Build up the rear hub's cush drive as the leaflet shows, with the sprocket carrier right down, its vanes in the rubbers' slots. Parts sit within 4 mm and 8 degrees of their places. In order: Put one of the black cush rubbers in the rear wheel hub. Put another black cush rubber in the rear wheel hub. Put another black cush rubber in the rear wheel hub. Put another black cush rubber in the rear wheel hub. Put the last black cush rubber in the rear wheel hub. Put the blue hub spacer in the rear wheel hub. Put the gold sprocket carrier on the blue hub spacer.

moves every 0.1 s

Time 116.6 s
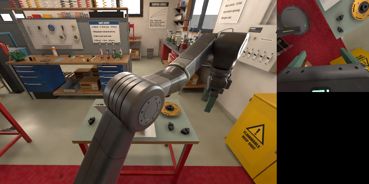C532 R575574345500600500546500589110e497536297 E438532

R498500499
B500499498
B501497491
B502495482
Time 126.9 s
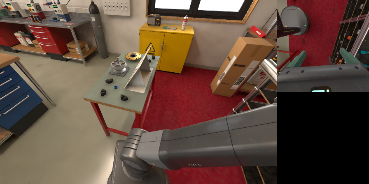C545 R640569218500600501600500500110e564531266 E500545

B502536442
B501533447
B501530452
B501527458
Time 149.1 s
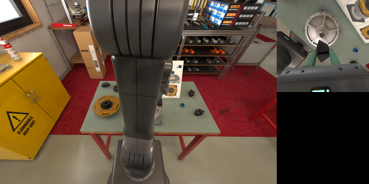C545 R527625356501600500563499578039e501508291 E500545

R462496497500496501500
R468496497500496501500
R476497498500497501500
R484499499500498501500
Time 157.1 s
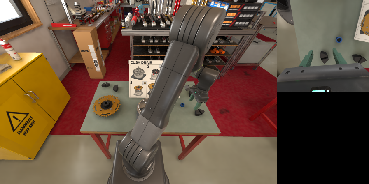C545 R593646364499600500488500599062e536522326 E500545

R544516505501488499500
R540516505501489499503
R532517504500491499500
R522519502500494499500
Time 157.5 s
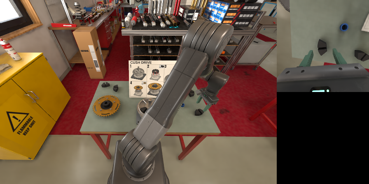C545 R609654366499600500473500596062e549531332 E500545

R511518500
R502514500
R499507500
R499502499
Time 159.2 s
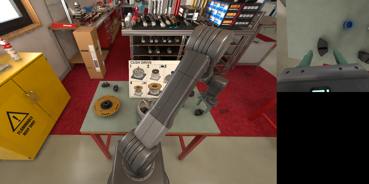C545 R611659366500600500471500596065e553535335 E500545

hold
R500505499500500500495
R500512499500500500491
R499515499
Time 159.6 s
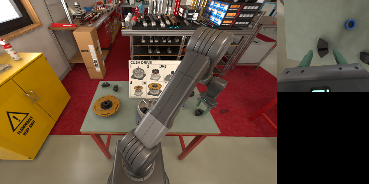C545 R611663366499600500472500596065e554537336 E500545

R499514499500501500490
R499511499
R500508500
R500504499
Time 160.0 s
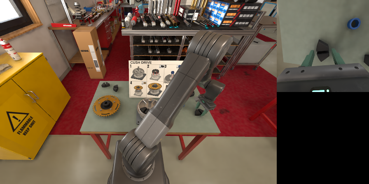C545 R611668366499600500472500596055e556540338 E500545

R499501499
hold
R499499500500500500475
hold
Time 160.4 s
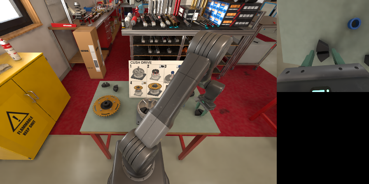C545 R611668366499600500472500596055e556540338 E500545

hold
hold
hold
R499499499
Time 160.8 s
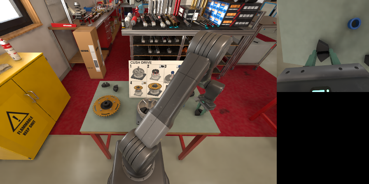C545 R611668366499600500472500596039e556540338 E500545

hold
hold
R500492499
R499485499
R496478499500499499500
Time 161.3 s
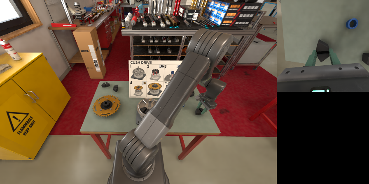C545 R611664366499600500472500596039e555538337 E500545

R490473498
R477472495500497500500
R466474493500495500500
R459478492500495500500
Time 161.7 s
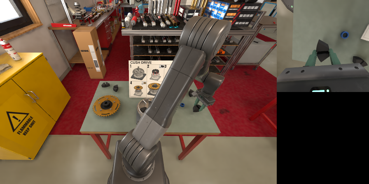C545 R600652364500600500467500594039e545529331 E500545

R457481491500495501500
R457483491500495501500
R456483491500495500500
R456483491500494500500
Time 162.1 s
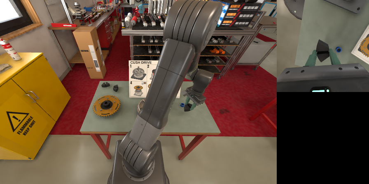C545 R581645360500600500460500591039e531519324 E500545

R457482491500494501500
R458482491500495501500
R457483491500495501500
R455484492500495500500
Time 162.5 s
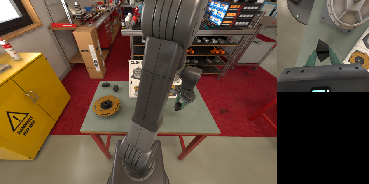C545 R562637356500600500452500588039e517513313 E500545

R455485493500495500500
R455486495500495501500
R454489496500495501500
R453494498500495501500
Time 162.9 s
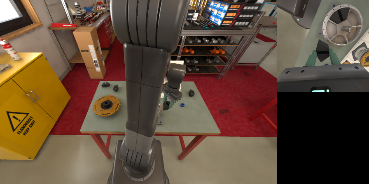C545 R542632354500600500445500584039e506509300 E500545

R455499501500496501500
R463507502500497501500
R473513502500498501500
R486515502
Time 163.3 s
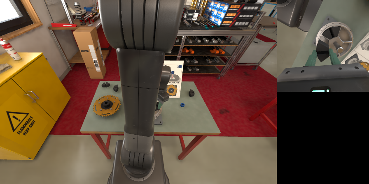C545 R527636355500600500442500581039e502508297 E500545

R496514501
R500509500
hold
hold
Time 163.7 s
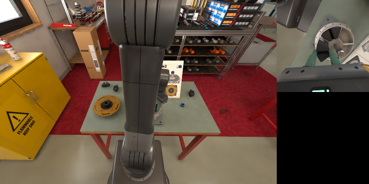C545 R527639355499600500442500582039e503509301 E500545

hold
hold
hold
R500500501
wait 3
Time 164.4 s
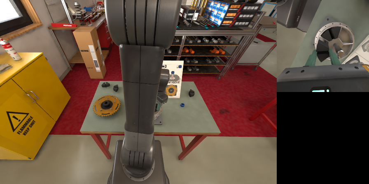C545 R527639355499600500442500582039e503509302 E500545

R499504501500499500500
R499509502
R499510501
R500509500
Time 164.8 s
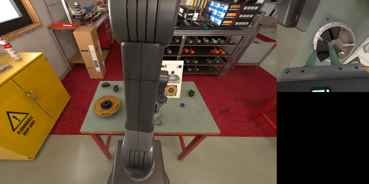C545 R527642356499600500441500581039e503510305 E500545

R500505500
hold
hold
R500503499
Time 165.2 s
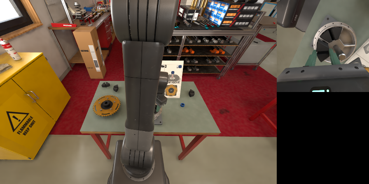C545 R527643356499600500441500581039e503510307 E500545

R500506499
R500506500
R500506500
R500508500
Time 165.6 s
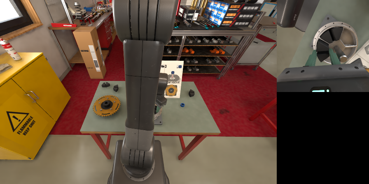C545 R527645356500600500441500581038e504510309 E500545

R500511500500501500500
R500512500
R500508501
R500503501
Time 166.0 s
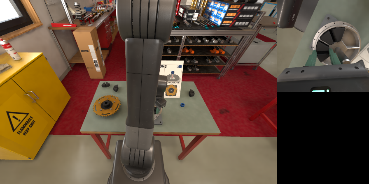C545 R527649355499600499442500581039e504511313 E500545

hold
hold
R500502501501500499514
R500500501501500499506
hold
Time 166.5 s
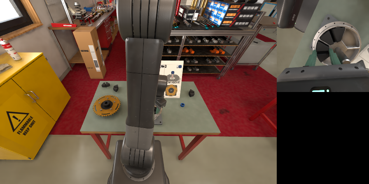C545 R527649356499600499442501581039e504511314 E500545

hold
R500500500
R500499500
R500497499
